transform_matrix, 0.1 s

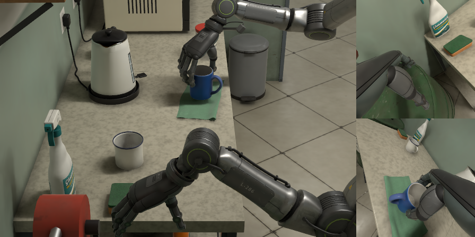R 604 -486 986, 0 0 -100, 77 64 0, 70, tips 18 11 148, 25 99 149, 5 98 149, -15 91 145, -33 94 130. L 729 265 1012, 0 0 -100, -100 0 0, 114, tips 18 13 147, 25 -124 148, 5 -124 149, -15 -125 145, -33 -123 122. Camera 633 1279 1932, 2 -85 -53, -100 -2 -2
right matrix: -0.641 0.767 -0.001 0.604 0.767 0.641 -0.001 -0.486 0.000 -0.001 -1.000 0.986; gripper: 0.070; thumb: 0.018 0.011 0.148; index: 0.025 0.099 0.149; middle: 0.005 0.098 0.149; ring: -0.015 0.091 0.145; little: -0.033 0.094 0.130
left matrix: 0.001 -1.000 -0.002 0.729 -1.000 -0.001 0.001 0.265 -0.001 0.002 -1.000 1.012; gripper: 0.114; thumb: 0.018 0.013 0.147; index: 0.025 -0.124 0.148; middle: 0.005 -0.124 0.149; ring: -0.015 -0.125 0.145; little: -0.033 -0.123 0.122

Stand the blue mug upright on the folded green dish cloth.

right matrix: -0.641 0.767 -0.002 0.604 0.767 0.641 -0.001 -0.486 0.000 -0.002 -1.000 0.986; gripper: 0.054; thumb: 0.020 0.041 0.144; index: 0.025 0.081 0.147; middle: 0.005 0.086 0.147; little: -0.033 0.093 0.130
left matrix: 0.001 -1.000 -0.001 0.728 -1.000 -0.001 0.000 0.265 0.000 0.001 -1.000 1.013
